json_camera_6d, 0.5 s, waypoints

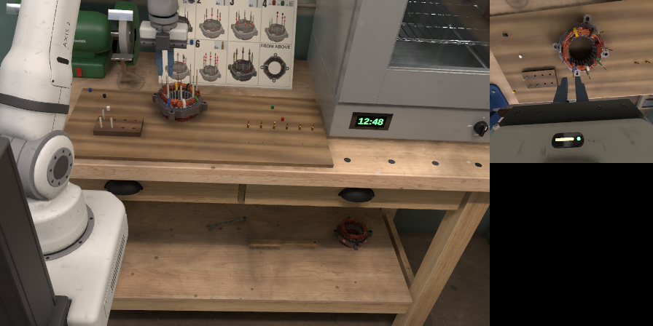R -204 -238 1220, -8 77 63, 100 4 7, 14. Base. Camera 767, 7 -77 -63
{"arm": {"position": [-0.204, -0.238, 1.220], "rotation": [-0.030, -0.632, 0.774, 0.997, 0.039, 0.070], "gripper": 0.014}, "base": [0.000, 0.000, 0.000]}

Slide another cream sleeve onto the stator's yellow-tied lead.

{"arm": {"position": [-0.330, -0.156, 1.199], "rotation": [-0.030, -0.632, 0.775, 0.997, 0.039, 0.071], "gripper": 0.014}, "base": [0.000, 0.000, 0.000]}
